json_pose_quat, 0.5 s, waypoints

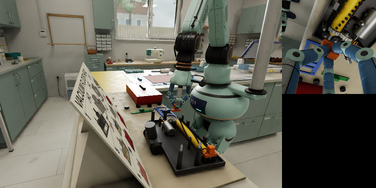R 354 196 104, 5 0 -100, 100 -7 5, 8, tips 0 -8 145, 13 6 146, -12 6 146. Base. Camera 690 705 353, -30 -90 -33, -95 31 2
{"arm": {"position": [0.354, 0.196, 0.104], "rotation": [0.016, 0.733, 0.680, 0.021], "gripper": 0.008, "thumb": [0.000, -0.008, 0.145], "index": [0.013, 0.006, 0.146], "middle": [-0.012, 0.006, 0.146]}, "base": [0.000, 0.000, 0.000]}

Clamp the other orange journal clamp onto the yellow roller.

{"arm": {"position": [0.354, 0.197, 0.100], "rotation": [0.015, 0.732, 0.680, 0.022], "gripper": 0.000, "thumb": [0.000, -0.002, 0.142], "index": [-0.001, 0.002, 0.139], "middle": [0.002, 0.001, 0.140]}}
